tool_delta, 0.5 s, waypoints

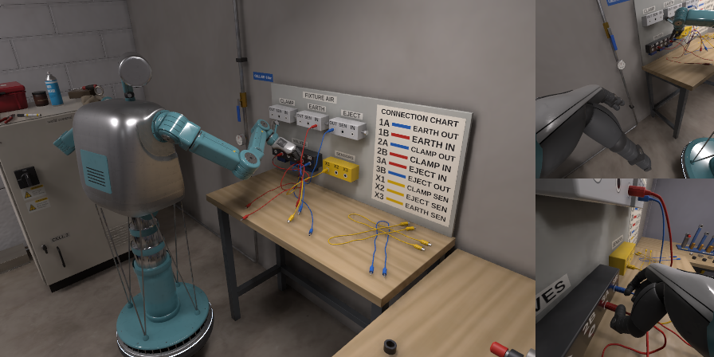R 100 636 1624, 46 82 34, 61 -2 -79, 12, tips 18 28 107, 18 66 108, 6 43 74. L -707 560 1871, 21 91 -36, -87 0 -50, 96, tips 15 12 123, 21 -106 124, 4 -106 125. Base. Camera 790, -2 41 91, 100 6 0

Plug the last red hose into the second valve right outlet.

R547509320508492483501t500500500i500500500m500500500 L500500500 B500500500
